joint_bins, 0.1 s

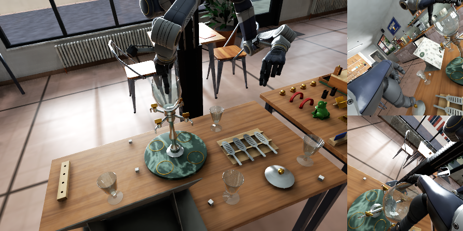R joints -24 104 111 72 -133 -105 143, 427 -286 392, 0 0 -100, -100 8 0, 96, tips 15 -25 116, 21 117 116, 4 118 118, -13 119 114, -28 115 94. L joints 62 23 -65 104 66 -60 -44, 501 97 331, 32 -38 -87, -56 66 -50, 48, tips 15 -4 124, 15 -89 125, 6 -43 74, -10 -40 66, -21 -39 59. Torso joints 703. Base. Camera 1110 -420 765, -78 18 -61, 30 95 -10

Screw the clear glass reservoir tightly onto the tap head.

119 128 125 133 121 138 106 255 128 128 128 128 128 128 128 128 128 128 128 128 128 128 128 128 128 128 128 128 128 128 126 128 128 128 128 128 128 128 128 128 128 128 128 128 128 128 128 128 128 128
